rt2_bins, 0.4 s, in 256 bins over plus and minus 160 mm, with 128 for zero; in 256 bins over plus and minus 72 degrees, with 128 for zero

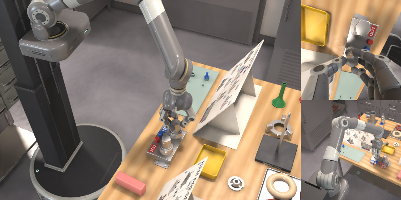R 667 -125 114, -1 0 -100, -99 -11 1, 32, tips 0 -24 175, 30 11 174, 0 31 179, -30 11 174. Camera 958 -1055 1206, -28 65 -70, 93 36 -4

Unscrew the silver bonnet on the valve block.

0 127 129 128 128 128 218 226 128 128 128 128 127 128 128 126 128 128 127 128
